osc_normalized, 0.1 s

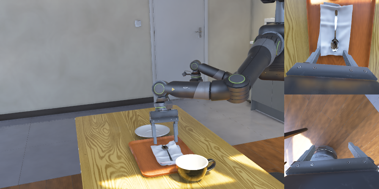R 597 -200 734, 0 0 -100, 0 -100 0, 110. L 379 688 786, -16 21 -97, 78 63 1, 74. Camera -158 1711 1271, 51 -82 -24, -86 -52 -6

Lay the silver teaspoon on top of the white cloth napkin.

[-0.002, -0.002, 0.001, 0.000, 0.000, 0.000, -1.00, 0.004, -0.006, 0.047, 0.000, 0.000, 0.000, -0.35]
